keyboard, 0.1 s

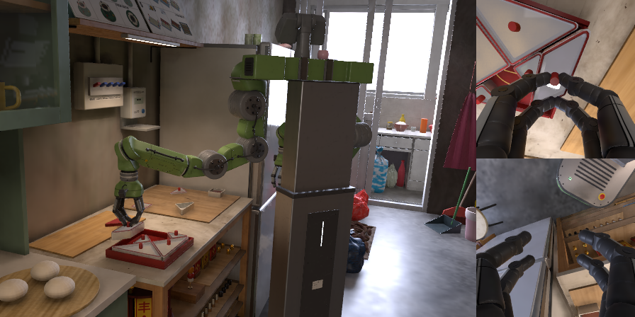R 235 507 1931, 0 100 0, -59 0 -81, 60, tips 18 -38 147, 18 37 147, -18 37 147, -18 -38 147. L -351 517 1368, 0 100 1, -100 0 6, 5, tips 18 9 145, 18 -12 145, -18 -5 145, -18 4 145. Base. Camera 616, 1 20 98, 100 -5 0

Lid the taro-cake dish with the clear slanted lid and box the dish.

L> x5
